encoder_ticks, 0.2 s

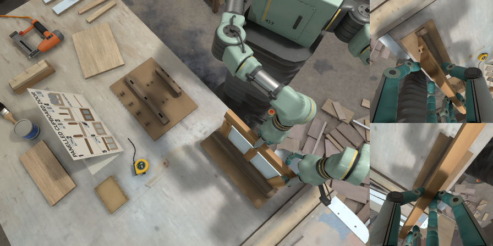R joints 99 -17 -92 61 -127 111 57, 515 174 339, 18 -5 -98, -95 26 -19, 11, tips 0 -23 146, 6 7 146, -4 7 147. L joints 96 53 -88 86 -111 104 -13, 552 310 340, 7 -23 -97, 96 -24 12, 48, tips 0 32 147, 28 -16 147, -27 -16 147. Torso joints 488. Base. Camera 832 103 1157, -25 -23 -94, -57 82 -4
3177,1858,1004,2744,601,3306,2695,11,0,-23,146,6,7,146,-4,7,147,3140,2648,1044,3032,785,3230,1896,48,0,32,147,28,-16,147,-27,-16,147,488,0,0,2048

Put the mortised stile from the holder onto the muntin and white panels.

3177,1858,1005,2745,601,3307,2696,24,0,4,132,-23,-13,119,26,-14,118,3130,2651,1045,3035,784,3219,1899,48,0,32,147,28,-16,147,-27,-16,147,488,0,0,2048
